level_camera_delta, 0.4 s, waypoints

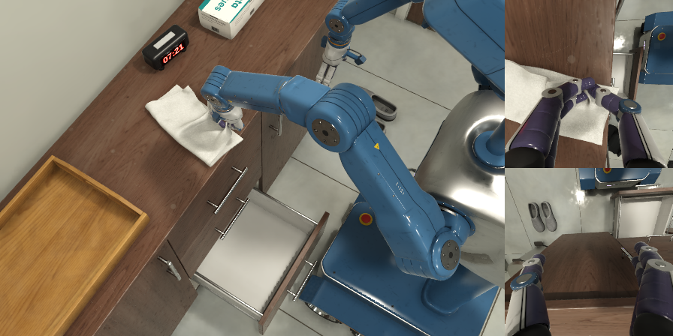R 205 1154 863, 0 100 0, -54 1 -84, 126, tips 0 -75 146, 12 74 147, -12 74 147. L -89 1117 682, 0 98 21, 81 12 -58, 0, tips 0 7 145, 12 0 145, -12 -8 146. Camera 1955, -2 90 44, 100 2 0

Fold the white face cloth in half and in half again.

R500500500i500500500m500500500 L501503502500500500500t500497497i500496500m500502498
